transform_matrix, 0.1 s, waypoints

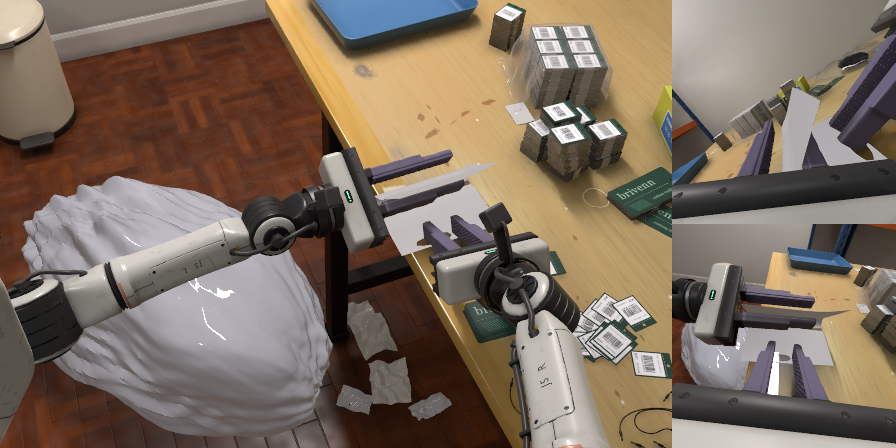R 679 -242 17, 66 57 -49, 65 -76 0, 28. L 758 -218 43, 72 -69 0, -63 -66 -41, 32. Camera 27 -380 775, 60 27 -75, 41 -91 0
right matrix: 0.371 0.650 0.663 0.679 0.320 -0.760 0.566 -0.242 0.872 0.002 -0.490 0.017; gripper: 0.028
left matrix: -0.286 -0.630 0.722 0.758 -0.296 -0.658 -0.692 -0.218 0.911 -0.411 0.002 0.043; gripper: 0.032

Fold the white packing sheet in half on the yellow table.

right matrix: 0.379 0.659 0.650 0.679 0.326 -0.752 0.572 -0.242 0.866 -0.005 -0.500 0.012
left matrix: -0.283 -0.628 0.724 0.746 -0.297 -0.661 -0.689 -0.207 0.912 -0.410 0.001 0.042
